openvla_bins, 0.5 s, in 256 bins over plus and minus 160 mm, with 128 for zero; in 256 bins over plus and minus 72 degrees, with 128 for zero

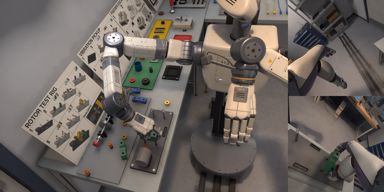R 19 165 1012, 15 69 71, 94 12 -32, 72, tips 15 3 124, 24 89 125, 6 90 125, -10 43 56, -22 41 51. L 257 85 697, 16 67 73, 30 -73 61, 96, tips 15 12 123, 21 -106 124, 4 -106 125, -13 -107 122, -28 -104 102. Base. Camera 948, -16 -67 -73

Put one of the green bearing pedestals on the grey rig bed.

130 135 135 128 128 128 151 128 128 128 128 128 128 128 128 128 128 128 128 128 128 128 128 128 128 128 128 128 255 128 128 128 128 128 128 128 128 128 128 128 128 128 128 128 128 128 128
